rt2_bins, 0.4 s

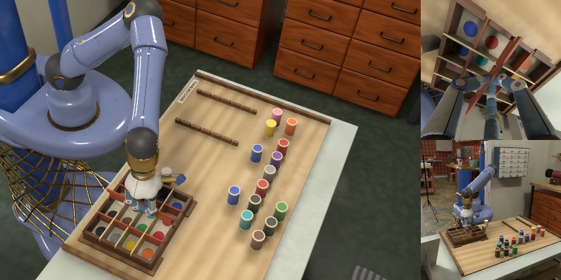R 442 -213 86, -1 -2 -100, 2 -100 2, 0, tips 0 -9 145, 5 4 145, -5 4 145. Base. Camera 849 -806 1172, -25 61 -75, 90 43 6

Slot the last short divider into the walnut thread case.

0 128 128 121 125 131 128 200 128 128 128 128 128 128 128 128 128 128 128 128
